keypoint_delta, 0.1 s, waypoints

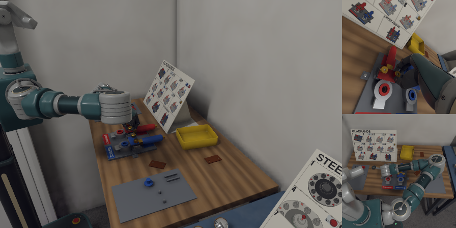R -203 588 998, 0 100 1, 98 0 18, 11, tips 14 34 123, 24 61 125, 5 60 124, -10 43 56, -22 42 51. Base. Camera 1530, 0 46 89, 100 1 0

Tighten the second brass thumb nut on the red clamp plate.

R499500501512499506492499490t504521492i498487495m500492497r500500500l501499501 B500500500
